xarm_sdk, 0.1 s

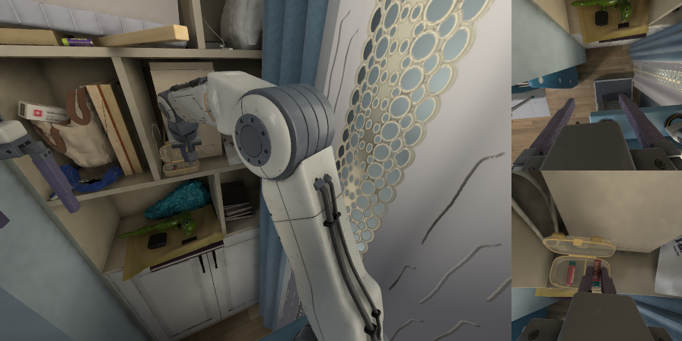R 831 -31 45, 58 0 -82, 0 -100 0, 13. L 572 211 119, 0 0 -100, 0 -100 0, 80. Camera 244 -34 324, 79 -32 -52, -37 -93 0
right.set_servo_cartesian([830.7, -31.0, 44.7, -179.7, -35.2, -0.3])
right.set_gripper_position(140)
left.set_servo_cartesian([571.8, 211.2, 118.8, -180.0, 0.0, 0.0])
left.set_gripper_position(850)

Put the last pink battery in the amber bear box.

right.set_servo_cartesian([830.8, -31.0, 42.5, -179.7, -35.2, -0.3])
right.set_gripper_position(97)
left.set_servo_cartesian([571.8, 211.1, 118.9, -180.0, 0.0, 0.0])
